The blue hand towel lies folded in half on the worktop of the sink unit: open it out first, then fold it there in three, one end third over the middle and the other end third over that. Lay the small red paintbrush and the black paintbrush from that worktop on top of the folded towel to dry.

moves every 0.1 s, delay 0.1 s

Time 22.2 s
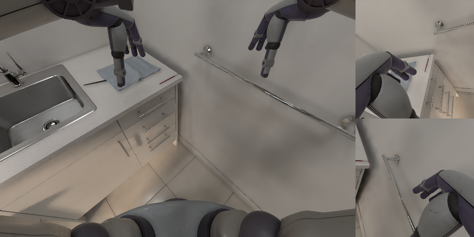C552 R556548346500600501515499599106t516488636i528615637m506616638r482616634 L471548337500600500486500401105t517512636i528385637m505384638r482384634 E497553

hold
E510499
E536495
E568491
E593488
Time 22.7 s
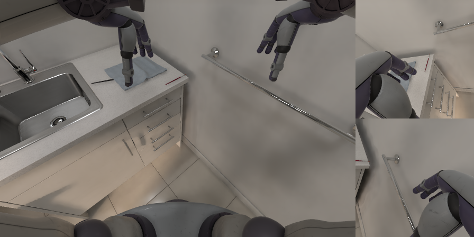C552 R561548343500600501519499598106t516488636i528615637m505616638r482616634 L476548338500600500482500402105t517512636i528385637m505384638r482384634 E501552

E599487
E583489
E552493
hold
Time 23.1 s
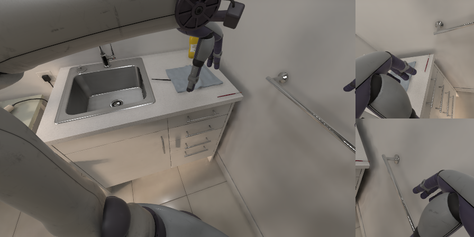C549 R598556306500600501556499583106t516488636i528615637m505616638r482616634 L517556335500600500445500416105t517512636i528385637m506384638r482384634 E522549

hold
hold
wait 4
Lm500508501r500502501
Lm500526500r502523502
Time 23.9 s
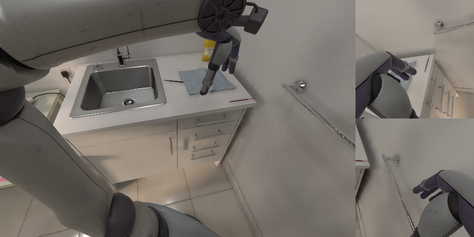C549 R604557297500600501563499578106t516488636i528615637m505616638r482616634 L526556333500600500438500421105t517512636i528385637m506384638r482384634 E527549

Lm500556487r505558490
Li500501500m500568464r506575465
Lm500548466r504559456
Lr502527470
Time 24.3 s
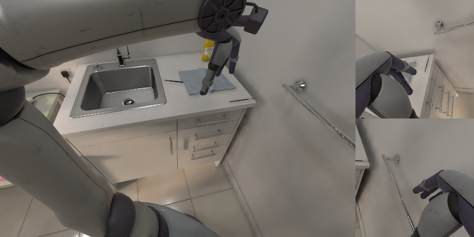C549 R604557297500600501563499578106t516488636i528615637m505616638r482616634 L526557333500600500438500421083t516512636i528385637m506439626r487440625 E527549

Lm500506490
Lm500504494r500503492
L501501501t500497501i499506501
L506504505500498500500t500492501i499512501
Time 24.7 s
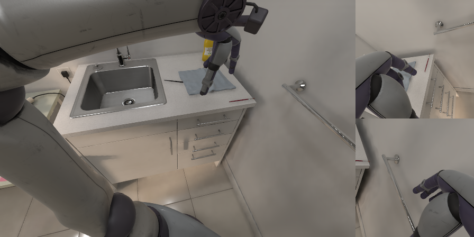C549 R604557297500600501563499578106t516488636i528615637m505616638r482616634 L526556333500600500438500421072t517512636i528386637m506462601r489467594 E527549

L514508510499495499500t500489501i499514501
L523513518498491498500t500488500i499512500
L531519524498488497500t500489500i499511495
L535523528499487497500t500491498i499511488
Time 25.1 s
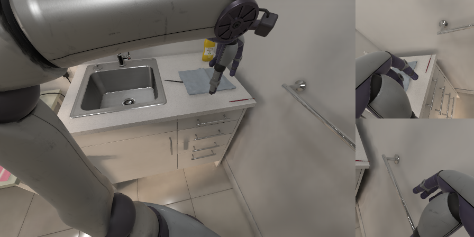C549 R604557297500600501563499578106t516488636i528615637m506616638r482616634 L532560337501600499444500417052t517501637i527401639m505464599r489469589 E527549

L534524529499486497500t500490492i499512479
L534526531499486497500t500488482i499511480
L534527531499487497500t500488481i499510487
L533529531499487496500t500489486i499510495
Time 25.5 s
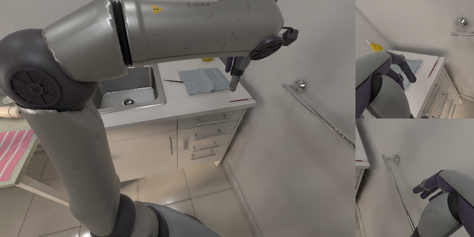C549 R604557297500600501563499578106t516488636i528615637m506616638r482616634 L547570350506600497462499407030t517487629i526416619m505464599r489469589 E527549

L532530531499487496500t500490492i499510499
L529531531500487496500t500489496i500505500
L528532532500487496500t500491497i500505500
L526533532500488496500t500499500i500503499m500500499r500500499
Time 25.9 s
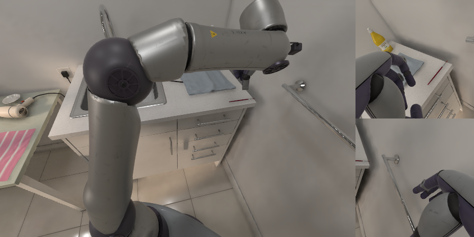C549 R604557297500600501563499578106t516488636i528615637m506616638r482616634 L561583363511599496481498402011t517473614i525428614m506464599r489469589 E527549

L526535531500488496500t500495498i499509495m500502496r500501496
L523536531500488496500t500499500i500501500m500500499r500500499
L522537531500488496500t500498499i500502500
L520539530499488496500t501493497i500505498m500501497r500501498
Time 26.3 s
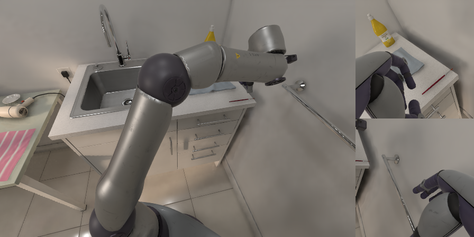C549 R604557297500600501563499578106t516488636i528615637m506616638r482616634 L571596375516599497497498400002t517468613i525434612m506465597r489470586 E527549

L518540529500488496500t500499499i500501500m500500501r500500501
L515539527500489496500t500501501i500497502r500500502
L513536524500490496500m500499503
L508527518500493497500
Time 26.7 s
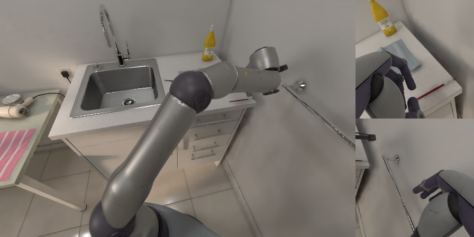C549 R604557297500600501563499578106t516488636i528615637m505616638r482616634 L580616390523597500516496401000t518465612i524434612m506465597r489470587 E527549

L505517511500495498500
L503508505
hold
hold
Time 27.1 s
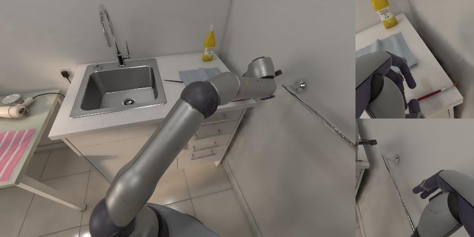C549 R604557297500600501563499578106t516488636i528615637m506616638r482616634 L583624395526597501524495403002t518467613i525431614m506464598r489470588 E527549

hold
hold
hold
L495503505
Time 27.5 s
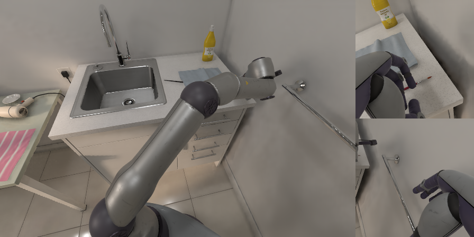C549 R604557297500600501563499578106t516488636i528615637m506616638r482616634 L583624396526597501524495403002t518467613i525431614m506464598r489470588 E527549

L489506510
L482511516501499500500
L479515519
L481517519500499500500
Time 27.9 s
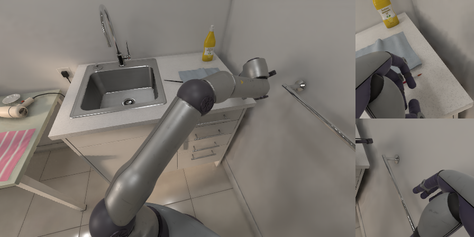C549 R604557297500600501563499578106t516488636i528615637m505616638r482616634 L579627399526597502525496403002t518467613i525431614m505464598r489470588 E527549

L488515514500499500500
L495512509
L499508504
L501504501
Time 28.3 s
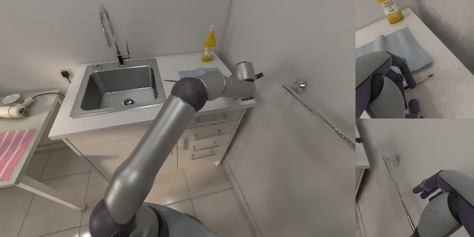C549 R604557297500600501563499578106t516488636i528615637m506616638r482616634 L573633406526597502526496403002t518467613i525431614m505464598r489470588 E527549

hold
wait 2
L500500500
L500503500
L500505500
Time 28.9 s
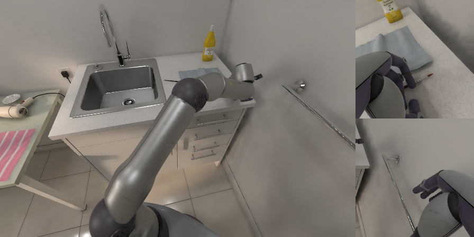C549 R604557297500600501563499578106t516488636i528615637m506616638r482616634 L573634406526597503526496403002t518467613i525431614m506464598r489470588 E527549

L500506500
L501506500
L501506500
L500506500
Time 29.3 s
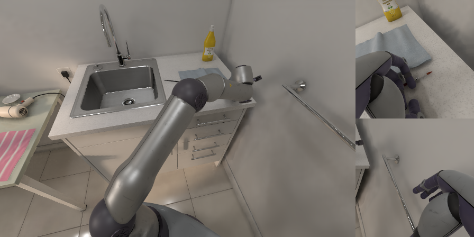C549 R604557297500600501563499578106t516488636i528615637m505616638r482616634 L573637406526597503526496403002t518467613i525431614m506464598r489470588 E527549

L500506500
L500500500
Li500499501
hold
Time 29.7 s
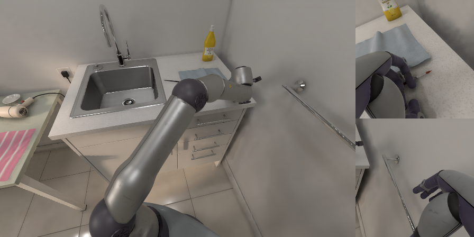C549 R604557297500600501563499578106t516488636i528615637m505616638r482616634 L573637406526597503526496403002t518467613i525432614m506464598r489470588 E527549

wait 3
Lt500496500i500504500
Lt500495500i500505500
hold
Li500505500
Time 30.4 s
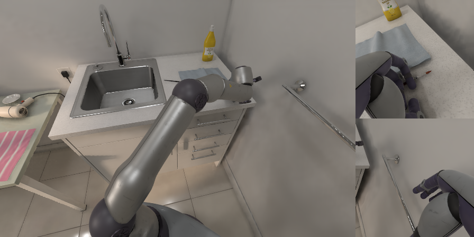C549 R604557297500600501563499578106t516488636i528615637m506616638r482616634 L573637406526597503526496403000t518464613i524434614m505464598r489470588 E527549

Lt500498500i500505500
L499501500i500505500
Lt500497500i500505500
Lt499497500i499505500
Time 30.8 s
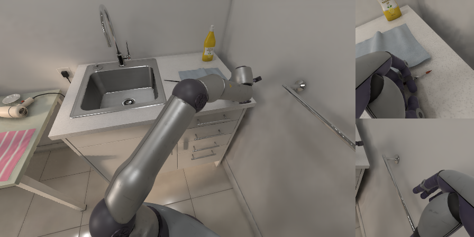C549 R604557297500600501563499578106t516488636i528615637m506616638r482616634 L573637406526597503526496403000t518461613i524440614m506464598r489470588 E527549

L500501500t499496500
Lt500496500
Lt500496500
hold
Lt500496500
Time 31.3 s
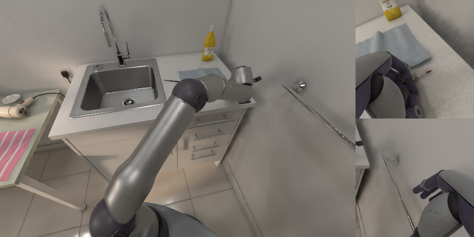C549 R604557297500600501563499578106t516488636i528615637m506616638r482616634 L573637406526597503526496403000t517457613i523445615m505464598r489470588 E527549

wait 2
L500500500t500500498i500502498m500500499r500500499
Lt500499498i500504497m500502495r500501495
L500497501
L500493501m500502495r500501495
L501489500m500502495r500501495
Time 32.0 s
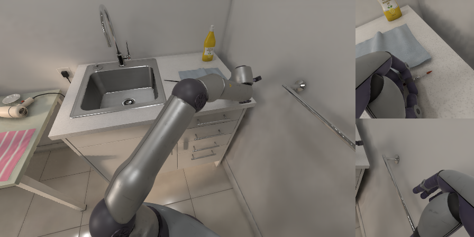C549 R604557297500600501563499578106t516488636i528615637m505616638r482616634 L573636406526597503526496403000t517457612i523445614m505466594r489471584 E527549

L501486500m500502495r500501495
L500481500m500502495r500501495
L500479499m500501495r500501495
L500483500m500501495r500501495
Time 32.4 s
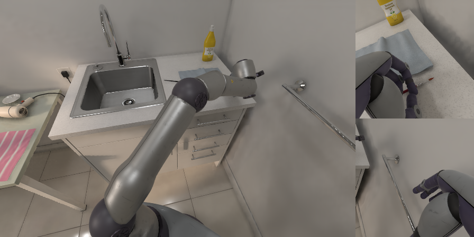C549 R604557297500600501563499578106t516488636i528615637m506616638r482616634 L573629406526597503526496403000t517457612i523446614m505468588r489472578 E527549

L500489500m500500496r500500496
L500495500m500500497r500500497
L500498500m500500497r500499498
Lm500500498
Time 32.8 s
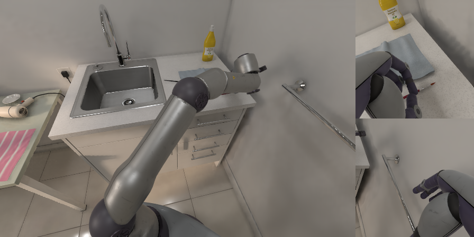C549 R604557297500600501563499578106t516488636i528615637m506616638r482616634 L573625406526597503526496403000t517457612i523446614m506468583r489472573 E527549

hold
hold
L495503502500499500500t501500500i500499499m500499504r500500504
L490506504t500505501i501492500m500497510r500499509
L483510507500498500500t500508501i501487500m500497514r500498510
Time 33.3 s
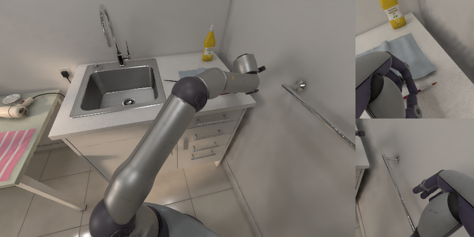C549 R604557297500600501563499578106t516488636i528615637m505616638r482616634 L572626407526597503526496404000t517457612i523445614m506468582r489471573 E527549

L480514509500497500500t500508502i501489501m500497513r500498510
L484515509m500498508r500499508
L490514507500499500500t500502499
L496510504500499500500
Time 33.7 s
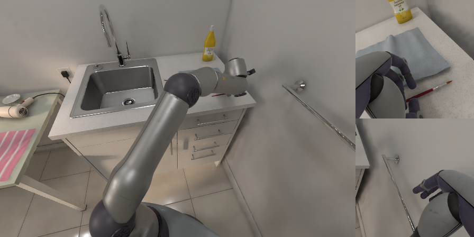C549 R604557297500600501563499578106t516488636i528615637m506616638r482616634 L565631410526597504529496404000t517465614i525433614m505464598r489470586 E527549

L500507502
hold
hold
L500500500
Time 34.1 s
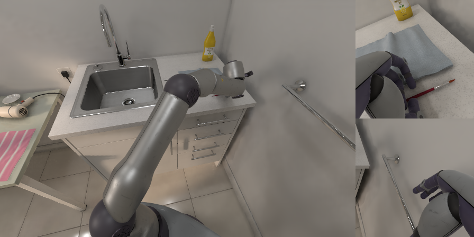C549 R604557297500600501563499578106t516488636i528615637m506616638r482616634 L564634411525597504530496405001t517465612i525432614m506464599r489470588 E527549

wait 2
L500502500
L500504500
L500505500
L500504500
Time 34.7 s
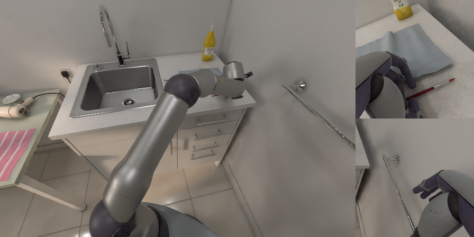C549 R604557297500600501563499578106t516488636i528615637m505616638r482616634 L564636411526597504530496405001t517465612i525432614m505464599r489470588 E527549

L500504500
L500504500
L500505500
L500505500
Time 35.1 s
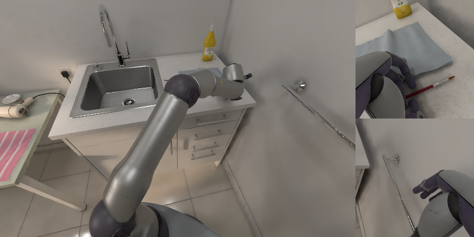C549 R604557297500600501563499578106t516488636i528615637m505616638r482616634 L564637411526597504530496405001t517465612i525432614m505464599r489470588 E527549

L500500500
hold
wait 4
Lt500498500i500502500
Lt500495500i500505500
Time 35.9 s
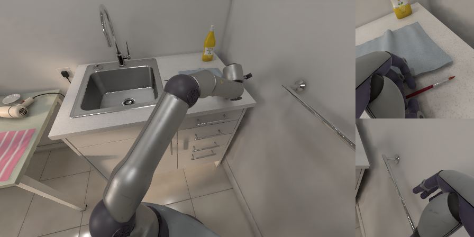C549 R604557297500600501563499578106t516488636i528615637m506616638r482616634 L564637411526597504530496405001t517465612i525432614m505464599r489470588 E527549

L500500500499500499500
Li500505500
L499500500500500500500i500505500
Lt500499500i500505500
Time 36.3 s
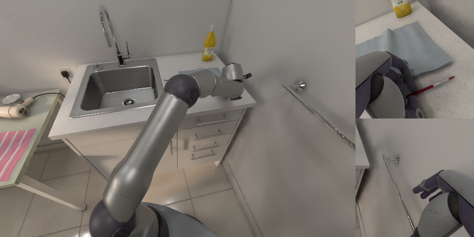C549 R604557297500600501563499578106t516488636i528615637m505616638r482616634 L564637411526596503530495405000t517461612i524438614m505464599r489470588 E527549

Lt500498500i500505500
Lt500497500i500505500
Lt500496500i500505499
Lt500499499i500501499m500500499
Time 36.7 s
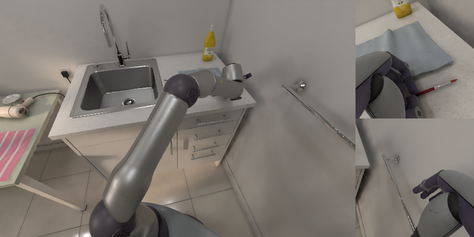C549 R604557297500600501563499578106t516488636i528615637m505616638r482616634 L564637411526596503530495405000t517459613i524444614m505464599r489470588 E527549

Lt501496498i500503498m500501496r500501496
Lm500502495r500502495
Lm500502495r500501495
Lm500502495r500501495
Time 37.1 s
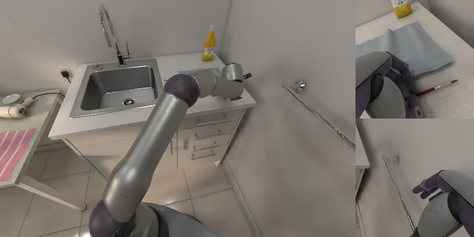C549 R604557297500600501563499578106t516488636i528615637m505616638r482616634 L564637411526596503530495405000t517459613i523444614m505465595r489471584 E527549

L500500500i500504498m500502495r500501495
Lm500502495r500501495
L501498500m500502495r500501495
L501496500m500501495r500500495
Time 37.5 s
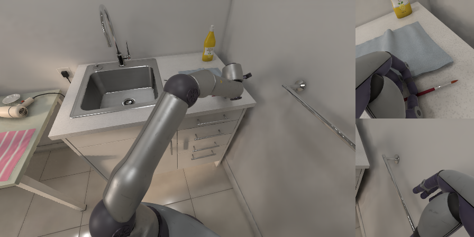C549 R604557297500600501563499578106t516488636i528615637m506616638r482616634 L564637411526597503530495405000t517459613i523444615m506468589r489472578 E527549

L500492500
L500488501m500500497r500499497
L500484500
L500482500m500499497r500500498
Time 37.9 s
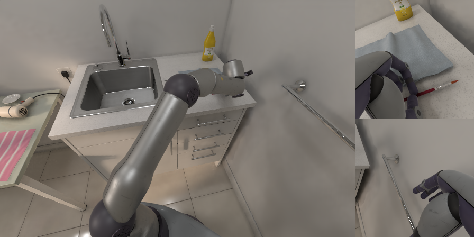C549 R604557297500600501563499578106t516488636i528615637m506616638r482616634 L564633411526596503530495405000t517459614i523444615m505468584r489472573 E527549

L500480500
L500484500
L500489500
hold
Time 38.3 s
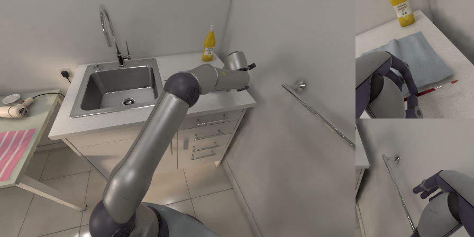C549 R604557297500600501563499578106t516488636i528615637m506616638r482616634 L564626411526596503530495405000t517459614i523444615m506468581r489472572 E527549

hold
hold
L492499497
L483498494500499500500
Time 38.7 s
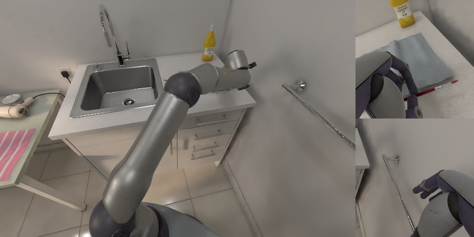C549 R604557297500600501563499578106t516488636i528615637m506616638r482616634 L564625411526597503530495405000t517459614i523444615m506468581r489472572 E527549

L471496490
L461496486500498500500
L454494484
L452495483499498500500
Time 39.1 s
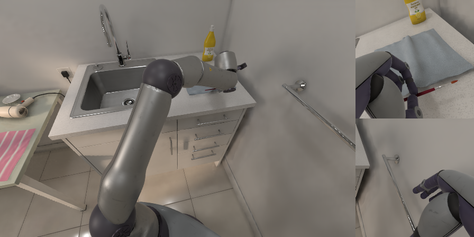C549 R604557297500600501563500578106t516488636i528615637m505616638r482616634 L550623406526596504532496405000t517459614i523444615m506468581r489472572 E527549

L450495483499498500500
L451495482499498500500
L451494482500498500500
L451494483500498501500
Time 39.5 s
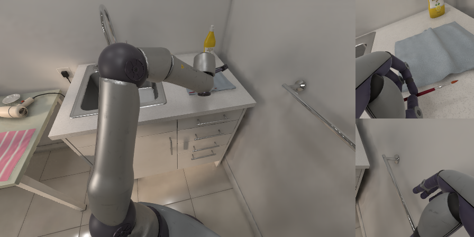C549 R604557297500600501563500578106t516488636i528615637m505616638r482616634 L529621399526596505535495406000t517459614i523444615m505468581r489472572 E527549

L451496483499498501500
L452497483499498500500
L451499483499498500500
L451502483499498500500
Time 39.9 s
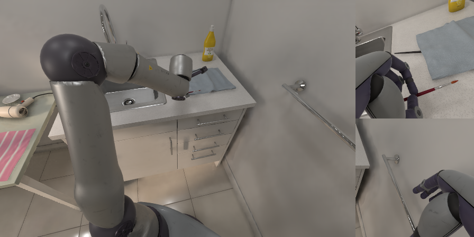C549 R604557297500600501563500578106t516488636i528615637m506616638r482616634 L510619392526596506537496407000t517459614i523444615m505468581r489472572 E527549

L452504483500498500500
L451504482500498501500
L452504483499498501500
L452504483499498500500
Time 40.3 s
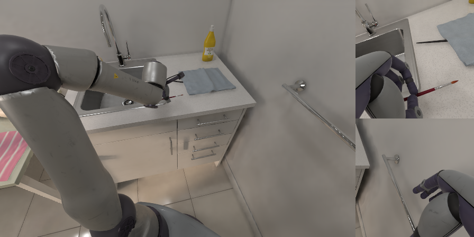C549 R604557297500600501563500578106t516488636i528615637m505616638r482616634 L486621383526596507540496409000t517459613i523444615m506468581r489472572 E527549

L451505483500498500500
L452505483500498500500
L456506484
L460508486500498501500
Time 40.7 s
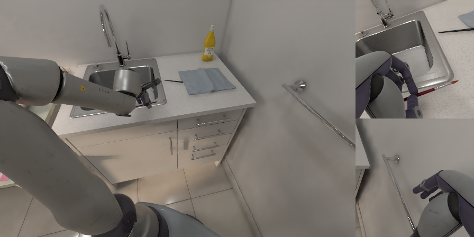C549 R604557297500600501563500578106t516488636i528615637m505616638r482616634 L467622377526596507543495410000t517459613i523444615m506468581r489472572 E527549

L471512490
L482516494
L492520497499499500500
L498521499
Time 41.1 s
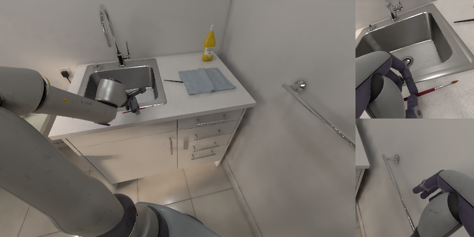C549 R604557297500600501563499578106t516488636i528615637m505616638r482616634 L453628372525597507544495410000t517459613i523444615m505468581r489472572 E527549

L500517500500500500500
L500510500
L500505500
hold
